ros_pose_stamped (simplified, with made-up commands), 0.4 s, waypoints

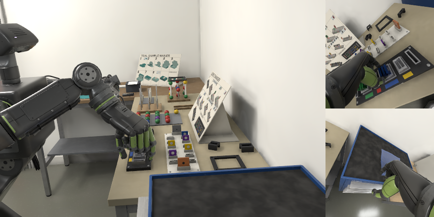R 491 -400 241, 0 1 -100, 93 -36 0, 36, tips 15 12 124, 15 81 125, 7 44 74, -10 40 66, -21 39 60. L 460 95 51, 1 0 -100, -100 1 -1, 14, tips 15 -26 124, 15 -65 125, 7 -45 63, -10 -43 56, -22 -42 51. Base. Camera 557 -1056 558, 1 96 -29, 100 -3 -6
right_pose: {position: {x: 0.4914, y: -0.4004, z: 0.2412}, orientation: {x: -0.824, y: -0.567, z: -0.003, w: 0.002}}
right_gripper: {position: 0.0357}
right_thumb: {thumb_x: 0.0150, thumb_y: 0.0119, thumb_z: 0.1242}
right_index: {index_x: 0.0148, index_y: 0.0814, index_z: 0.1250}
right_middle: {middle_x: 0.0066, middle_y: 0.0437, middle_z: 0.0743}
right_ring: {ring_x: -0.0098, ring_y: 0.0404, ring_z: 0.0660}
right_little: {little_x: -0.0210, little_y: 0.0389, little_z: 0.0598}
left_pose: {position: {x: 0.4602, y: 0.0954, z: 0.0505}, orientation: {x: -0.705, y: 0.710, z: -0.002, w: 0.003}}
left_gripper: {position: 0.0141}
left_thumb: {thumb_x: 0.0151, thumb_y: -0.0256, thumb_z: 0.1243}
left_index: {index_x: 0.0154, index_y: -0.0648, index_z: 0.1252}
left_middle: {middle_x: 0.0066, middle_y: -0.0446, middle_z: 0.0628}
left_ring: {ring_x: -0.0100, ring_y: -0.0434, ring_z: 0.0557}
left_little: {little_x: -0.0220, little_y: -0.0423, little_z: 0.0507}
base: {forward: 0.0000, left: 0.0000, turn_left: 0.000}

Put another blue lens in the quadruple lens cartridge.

right_pose: {position: {x: 0.4919, y: -0.4007, z: 0.2412}, orientation: {x: -0.824, y: -0.567, z: -0.004, w: 0.001}}
right_gripper: {position: 0.0358}
right_thumb: {thumb_x: 0.0145, thumb_y: 0.0113, thumb_z: 0.1243}
right_index: {index_x: 0.0148, index_y: 0.0812, index_z: 0.1249}
right_middle: {middle_x: 0.0067, middle_y: 0.0438, middle_z: 0.0736}
right_ring: {ring_x: -0.0099, ring_y: 0.0396, ring_z: 0.0662}
right_little: {little_x: -0.0206, little_y: 0.0388, little_z: 0.0599}
left_pose: {position: {x: 0.4582, y: 0.0954, z: 0.0465}, orientation: {x: -0.704, y: 0.710, z: 0.001, w: 0.001}}
left_gripper: {position: 0.0199}
left_thumb: {thumb_x: 0.0151, thumb_y: -0.0211, thumb_z: 0.1246}
left_index: {index_x: 0.0153, index_y: -0.0697, index_z: 0.1260}
left_middle: {middle_x: 0.0066, middle_y: -0.0447, middle_z: 0.0628}
left_ring: {ring_x: -0.0103, ring_y: -0.0428, ring_z: 0.0559}
left_little: {little_x: -0.0215, little_y: -0.0419, little_z: 0.0510}
base: {forward: 0.0000, left: 0.0002, turn_left: -0.002}
